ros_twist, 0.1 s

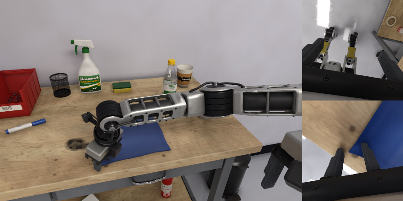R 624 -421 916, 17 -21 -96, -65 -76 5, 36. L 335 -65 1111, 0 0 -100, 0 -100 0, 110. Camera 596 43 1407, -22 -83 -51, -97 25 2

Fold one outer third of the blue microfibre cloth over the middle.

right_twist: {linear: {x: -0.024, y: -0.023, z: -0.001}, angular: {x: 0.00, y: 0.00, z: 0.00}}
right_gripper: {position: 0.027}
left_twist: {linear: {x: 0.000, y: 0.000, z: 0.000}, angular: {x: 0.00, y: 0.00, z: 0.00}}
left_gripper: {position: 0.110}
